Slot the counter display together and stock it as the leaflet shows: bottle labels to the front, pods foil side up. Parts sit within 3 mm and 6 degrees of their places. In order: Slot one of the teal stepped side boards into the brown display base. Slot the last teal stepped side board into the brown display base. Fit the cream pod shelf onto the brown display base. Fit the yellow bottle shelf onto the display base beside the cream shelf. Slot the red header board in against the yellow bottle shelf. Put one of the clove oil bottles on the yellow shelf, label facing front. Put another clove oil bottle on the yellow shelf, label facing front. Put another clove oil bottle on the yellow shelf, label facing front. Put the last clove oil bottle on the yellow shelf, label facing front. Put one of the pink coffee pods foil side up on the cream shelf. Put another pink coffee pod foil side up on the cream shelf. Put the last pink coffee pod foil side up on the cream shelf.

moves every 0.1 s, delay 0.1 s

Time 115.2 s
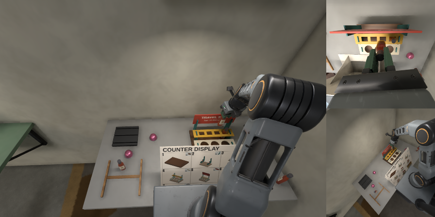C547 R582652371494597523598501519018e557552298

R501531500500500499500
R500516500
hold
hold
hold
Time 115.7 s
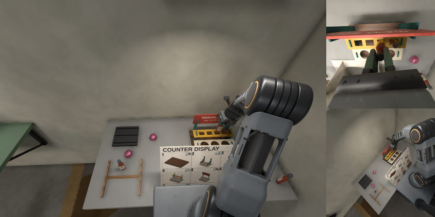C547 R583665371496597523599500517018e560558305

hold
R500501499
R500501499500501501500
R500502499
R500504499
R500506499
R500505500
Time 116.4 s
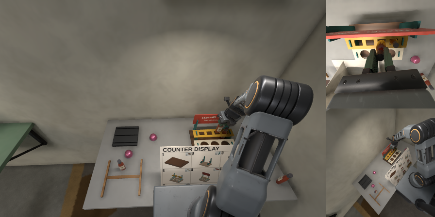C547 R583666371495597523599501516018e560558305

R500503500501500500500
R500502500
R500502500
hold
R500501500
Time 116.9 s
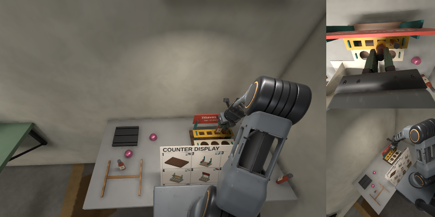C547 R583668371495597524599501516018e561559306

R500502500
R500504500
R500505500
R500505500
R500505500
